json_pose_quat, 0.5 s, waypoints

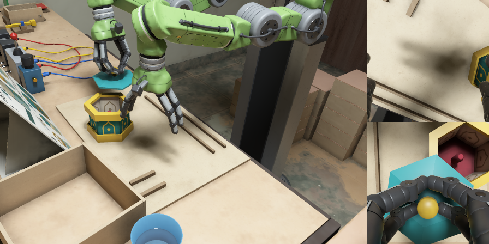R 569 -110 173, -1 33 -94, 100 2 -1, 0, tips 18 -5 145, 18 5 144, -18 17 146, -18 -18 146. L 595 121 143, 0 0 -100, 49 -87 0, 126, tips 18 74 147, 18 -74 147, -18 -74 147, -18 74 147. Base. Camera 986 700 634, -53 -61 -58, -78 62 7
{"right": {"position": [0.569, -0.110, 0.173], "rotation": [0.123, -0.692, -0.702, -0.115], "gripper": 0.000, "thumb": [0.018, -0.005, 0.145], "index": [0.018, 0.005, 0.144], "middle": [-0.018, 0.017, 0.146], "ring": [-0.018, -0.018, 0.146]}, "left": {"position": [0.595, 0.121, 0.143], "rotation": [0.001, 0.967, 0.256, 0.001], "gripper": 0.126, "thumb": [0.018, 0.074, 0.147], "index": [0.018, -0.074, 0.147], "middle": [-0.018, -0.074, 0.147], "ring": [-0.018, 0.074, 0.147]}, "base": [0.000, 0.000, 0.000]}

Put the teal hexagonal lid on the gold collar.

{"right": {"position": [0.624, -0.037, 0.164], "rotation": [0.133, -0.628, -0.759, -0.111], "thumb": [0.018, 0.009, 0.137], "index": [0.018, -0.017, 0.132], "middle": [-0.018, -0.009, 0.134], "ring": [-0.018, 0.007, 0.134]}, "left": {"rotation": [0.001, 0.967, 0.256, 0.000], "index": [0.018, -0.073, 0.147], "middle": [-0.018, -0.073, 0.147]}}
